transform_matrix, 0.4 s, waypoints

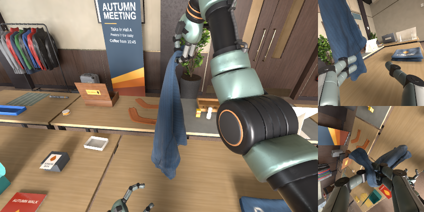R 689 -5 1573, 50 25 -83, -69 -46 -56, 0, tips 0 -6 143, 12 8 144, -12 9 145. L 483 101 1021, 59 -80 8, -75 -58 -32, 66, tips 0 42 146, 12 -41 146, -12 -41 147. Base. Head 6 32. Camera 144 10 1700, 85 8 -53, 10 -100 0
right matrix: 0.520 -0.690 0.504 0.689 -0.852 -0.463 0.246 -0.005 0.063 -0.557 -0.828 1.573; gripper: 0.000; thumb: 0.000 -0.006 0.143; index: 0.012 0.008 0.144; middle: -0.012 0.009 0.145
left matrix: -0.303 -0.749 0.589 0.483 -0.128 -0.580 -0.804 0.101 0.944 -0.319 0.080 1.021; gripper: 0.066; thumb: 0.000 0.042 0.146; index: 0.012 -0.041 0.146; middle: -0.012 -0.041 0.147
base: 0.000 0.000 0.000
head: 0.099 0.551

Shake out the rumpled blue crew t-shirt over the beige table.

right matrix: 0.519 -0.691 0.503 0.689 -0.852 -0.461 0.246 0.003 0.062 -0.557 -0.828 1.573; thumb: 0.000 0.012 0.132; index: 0.012 -0.008 0.137; middle: -0.012 -0.007 0.137
left matrix: -0.507 -0.612 0.607 0.490 -0.311 -0.527 -0.791 0.096 0.804 -0.590 0.077 1.023; gripper: 0.067; index: 0.012 -0.041 0.147; middle: -0.012 -0.042 0.147
